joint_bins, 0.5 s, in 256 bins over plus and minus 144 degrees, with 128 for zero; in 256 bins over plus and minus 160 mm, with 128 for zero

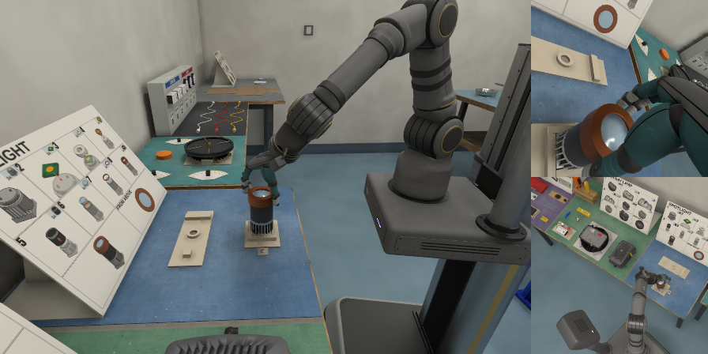R joints -30 17 9 107 -48 54 100, 460 187 933, -1 0 -100, 84 -55 0, 72, tips 13 -3 105, 18 81 105, 3 81 106. Torso joints 506. Base. Camera 377 730 1256, 12 -88 -45, -99 -13 0

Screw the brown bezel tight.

145 122 135 136 151 102 71 227 128 128 128 128 128 128 128 128 128 128 128 128 128
